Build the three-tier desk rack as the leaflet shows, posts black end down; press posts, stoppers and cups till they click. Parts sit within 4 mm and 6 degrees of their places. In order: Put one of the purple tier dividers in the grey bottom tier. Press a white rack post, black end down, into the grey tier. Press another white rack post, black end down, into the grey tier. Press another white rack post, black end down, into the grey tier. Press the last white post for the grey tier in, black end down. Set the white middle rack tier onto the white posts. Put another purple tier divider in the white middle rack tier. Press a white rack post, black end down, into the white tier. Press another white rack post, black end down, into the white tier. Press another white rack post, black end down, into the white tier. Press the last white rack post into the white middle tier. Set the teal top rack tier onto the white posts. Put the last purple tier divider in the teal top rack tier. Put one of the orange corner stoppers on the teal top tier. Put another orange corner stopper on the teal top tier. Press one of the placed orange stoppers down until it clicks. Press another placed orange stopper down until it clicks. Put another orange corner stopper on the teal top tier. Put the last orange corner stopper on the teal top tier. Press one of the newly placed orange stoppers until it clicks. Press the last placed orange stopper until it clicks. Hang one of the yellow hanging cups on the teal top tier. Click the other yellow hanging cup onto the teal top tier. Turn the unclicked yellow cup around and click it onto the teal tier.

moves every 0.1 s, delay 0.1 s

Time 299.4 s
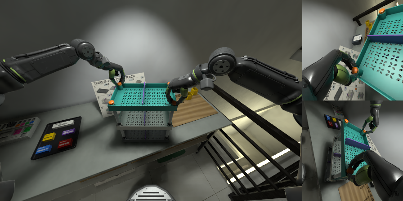C543 R527578334500600500411500546016t515531624i524563625m506561624r490541557l478541551e614551291 L455579373501600500441500419016t514470624i523437625m506439625r490459557l479459552e396536292 E500543

R500501499t502516495 L501500498t503484495r500499499l500499499
R501505499i499493498r500502499 L501503498r500498499
R501505498t501516495 L501503498i499508498m500508497
L501501498t502484495
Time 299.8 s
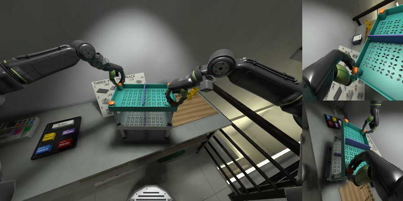C543 R527580334500600500411500546016t515531624i524563625m506562624r490542556l478541551e614552290 L455580373501600500441501419016t514469624i524437625m506439625r490457556l478458551e395537292 E500543

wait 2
Rt501511497i499495498m500497499 Lt501490497i499505498m500505498
Rt500502500i500499500m500499500 Lt500498500i500501500m500501500
Rt500498500i500502500m500502500 Lt500502500i500498500m500498500
Rt500497500i500504500m500504500 Lt500503500i500496500m500496500
Rt500494500i500507500m500507500r500500501l500500501 Lt500506500i500493500m500492500r500501501l500500501
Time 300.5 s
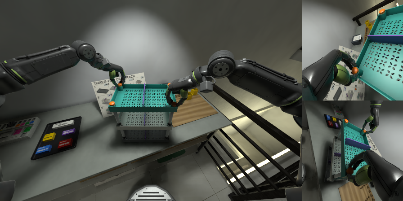C543 R527580334500600500411500546021t515528624i524565625m506564624r490543556l478541551e614552290 L455580373501600500441501419020t514471624i524436625m506437625r490457556l478458551e395537292 E500543

R500499499t500492500i500507500m500508501r500500503l500500503 Lt501509500i500492500m500490500r500502504l500500503
Rt500495500r500499503l500499503 Lt501510500m500493500r500501503l500501503
Ri499502500r500498506l501498505 Lt501508500i500495500m500497500r500501506l501502505
R500498499r500499504l500499503 L499498499t501506500r500501505
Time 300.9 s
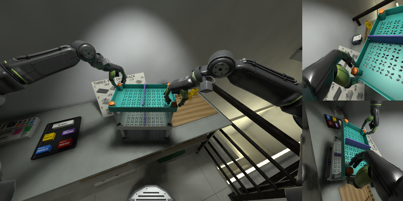C543 R527580334500600500411500546034t515522624i524572625m506571625r490541560l478540555e614552290 L455580373501600500441501419037t515480624i524429625m506428625r490459560l478460555e395537292 E500543

R500494499r499500504l500500503 L499494499t501502501r500502505l501501505e502494500
R502488499r500500502l500500502 L499487499500499500500t500496500i500501500m500501500r500500503
R505481499500501500500r500500502 L501480498500497500500t500487499i499505500m500504499r500499500l501500500
R510479499500503500500r500500502 L504478496500495500500t499498500i500500501m500500501r500499500l500500499
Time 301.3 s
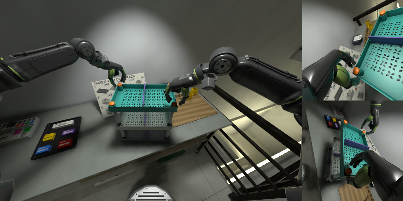C543 R528575334500600500412500547035t515522624i523572625m506571625r490541564l478540558e614550290 L455576372501600500443500418034t515478624i523429625m506429625r490460565l479461559e396534292 E500543

R516482499500505500500r500500502l500500501 L508482493501491500500t500500501i500500501m500499501r500500501l500500501
R523488500500506500500r500499501 L510488491501487500500
R527492502500507500500r500499501 L512492491500484500500
R529494503500507500500l501499501 L513493491500482500500
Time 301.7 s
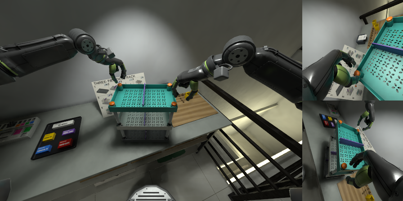C543 R537570335499600500416500554035t515522624i523572625m506571625r490540566l478540559e618548286 L459570370501600501458501409035t515478625i523428626m506428626r490460566l479461560e397528291 E500543

R529494503500508500500e512496483 L513494491500482500500
R528494502500508500500e511497484 L513495491500482500500e513483502
R528494502500508500500e510501485 L513496491500482500500
R529496503500508500500e509500485 L513495490500482500500
